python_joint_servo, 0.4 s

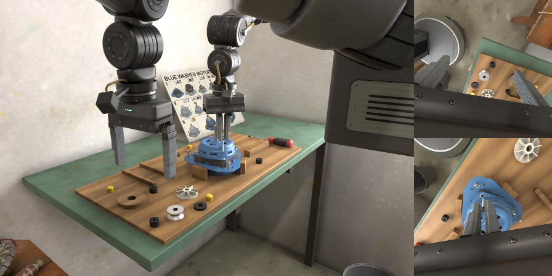R joints 102 12 -111 110 -69 4 -131, 460 -91 150, 1 0 -100, 68 74 0, 8. L joints 112 41 -114 130 -72 7 86, 420 271 205, 0 0 -100, 100 1 0, 110. Torso joints 767. Base. Camera 39 647 430, 51 -80 -32, -84 -54 -1
right.servo_j([1.776, 0.208, -1.943, 1.921, -1.199, 0.072, -2.282])
right.gripper.move(0.008)
left.servo_j([1.961, 0.721, -1.995, 2.261, -1.262, 0.124, 1.503])
left.gripper.move(0.110)
torso.move(0.767)
base.move(0.000, 0.000, 0.000)

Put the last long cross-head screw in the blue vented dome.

right.servo_j([1.737, 0.206, -1.964, 1.907, -1.184, 0.033, -2.295])
right.gripper.move(0.005)
